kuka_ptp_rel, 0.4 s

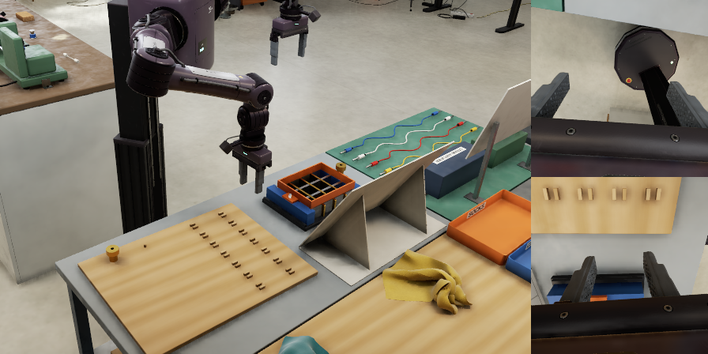R joints 104 70 -121 120 -72 -5 80, 378 -304 123, 1 0 -100, -85 52 0, 52. L joints 142 22 -111 114 -70 43 150, 386 47 378, 0 1 -100, -51 -86 -1, 110. Torso joints 839. Base. Camera 722 -1591 962, -20 83 -52, 97 26 5

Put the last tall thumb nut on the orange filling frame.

R: PTP_REL {A1 1.93, A2 23.14, A3 -0.34, A4 5.96, A5 -5.65, A6 -4.97, A7 -40.61}
L: PTP_REL {A1 -0.03, A2 0.04, A3 -0.06, A4 -0.01, A5 0.02, A6 -0.04, A7 -0.07}
